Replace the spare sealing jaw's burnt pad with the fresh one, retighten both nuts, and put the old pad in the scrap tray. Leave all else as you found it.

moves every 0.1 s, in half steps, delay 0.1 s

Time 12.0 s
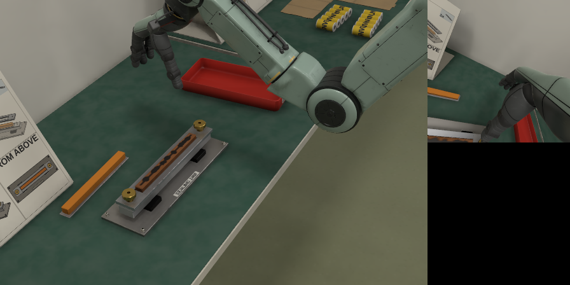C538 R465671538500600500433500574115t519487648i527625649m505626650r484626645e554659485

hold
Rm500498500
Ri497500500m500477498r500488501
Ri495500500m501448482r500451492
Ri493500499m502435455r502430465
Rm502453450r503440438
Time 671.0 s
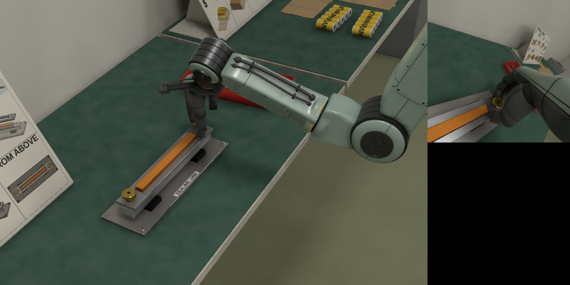C538 R487705535501600500481500598040t520526648i531585650m508583650r487548579e574668473

R502500502500458502500t501511498i500496499m500496498
R502500502500450500500t499498500i501500500m500503500r500500502
R500498502500448500500t499494501m500504501
R500498500500446502500i500502501
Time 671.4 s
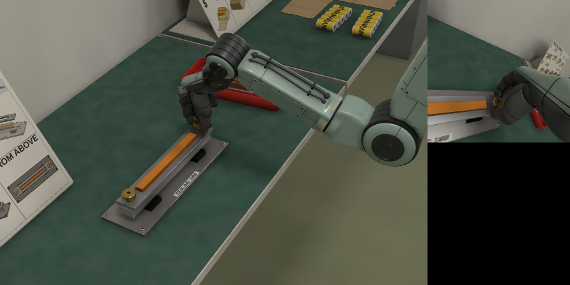C538 R487705535501600500450501586031t520532648i531583649m508582649r487548578e580670473

R500498500500446502500r500500501
R500500502500448502500
R502500502500448502500
R502502502500448500500t500501500i500499500
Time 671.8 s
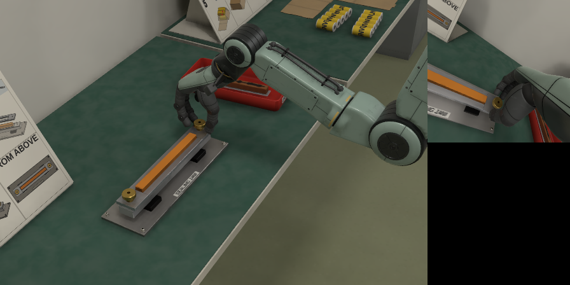C538 R487705535500600500419500559038t519528649i531585650m508584650r487548580e583670475

R500500502498448500500
R500500500498448500500
R500500500500454502500i500499500m500499500
R500500500500464500500
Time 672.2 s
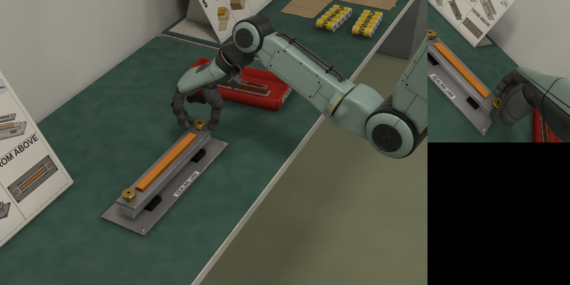C538 R487705535500600500403500523037t519528649i531584650m508584650r487548580e581669480

R500498500498474500500
R500500500498480500500
hold
hold
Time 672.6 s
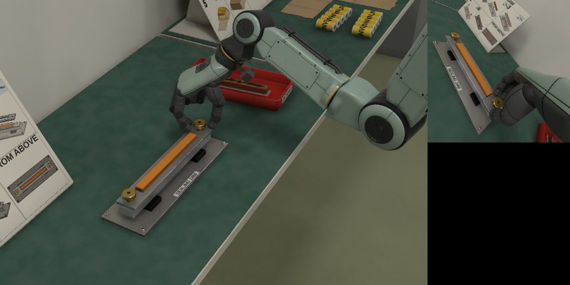C538 R487705535500600500400500504036t519529649i531583650m508583650r487548580e579668483

R500500500500500500500
hold
Rt500501500i500499500m500499500
R500500498t500503500i500498500r500500499
Rt500501500r500500499
Rt500504500i500495500m500496500r501500500
Rt500506500i500495500m500492500r500500501
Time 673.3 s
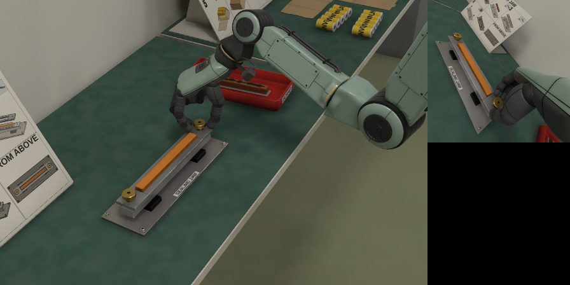C538 R487705535500600500400500504032t519530649i531581650m508582650r487548579e579668483

Rt500510500i500494500m500493500
Rt500504500i500494500m500495500
Rt500501500i500499500m500499500
R500502500t500504498i500499499m500497498r500500499
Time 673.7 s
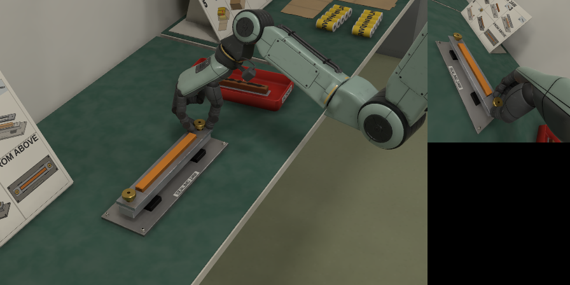C538 R487705535500600500400500504022t519535649i531575650m508576650r487548580e579668483

Rt501509497i499497498m500495497r500500496
Rt501512497i499495499m500495498
R500500500500504500500i499496499r500500496
R500498500500508500500r500500497
